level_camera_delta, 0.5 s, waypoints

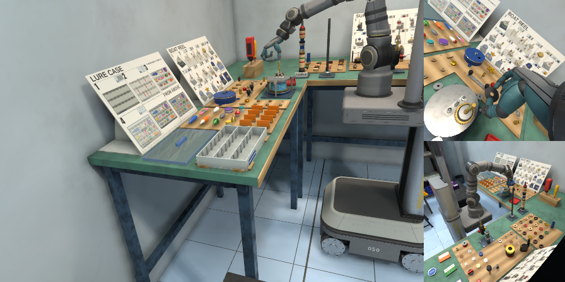R 247 278 1425, -5 98 -20, -98 0 22, 15, tips 14 19 91, 14 57 92, 5 37 56. Base. Camera 1223, -5 42 91, 99 11 0

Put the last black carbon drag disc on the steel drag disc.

R532496472500520500485t500503498i501495498m500499499 B501499499
